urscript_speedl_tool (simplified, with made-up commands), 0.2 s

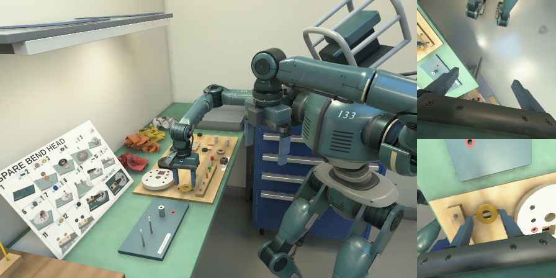R -113 616 918, 0 100 -1, -97 0 25, 55. L 126 335 632, 0 100 0, 53 0 -85, 110. Base. Camera 662, -2 43 90, 100 4 0

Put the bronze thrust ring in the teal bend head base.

right: speedl(in_tool([0.001, 0.003, 0.027, -0.04, -0.02, 0.04]), a=5)
right: rq_move(127)
left: speedl(in_tool([0.000, 0.000, 0.000, 0.00, 0.00, 0.00]), a=5)
left: rq_move(0)
set_base([0.000, 0.000, 0.00])
